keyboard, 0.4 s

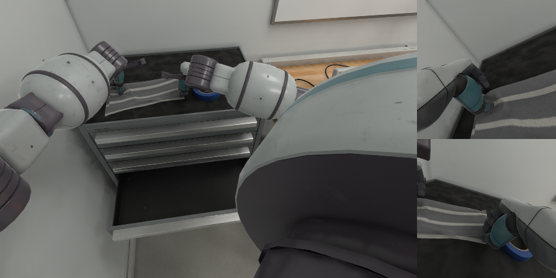R -99 534 692, -28 94 20, 2 -20 98, 7, tips 22 46 152, 30 73 154, 6 73 154. L -359 528 719, -13 97 19, 52 23 -82, 42, tips 22 -27 154, 30 -89 155, 6 -89 154. Camera 1517, 0 77 64, 100 0 0

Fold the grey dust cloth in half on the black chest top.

R> a1 r7 w2 q1 z15 thumb -1 -9 0 index 0 5 0 middle 0 6 0 L> z3
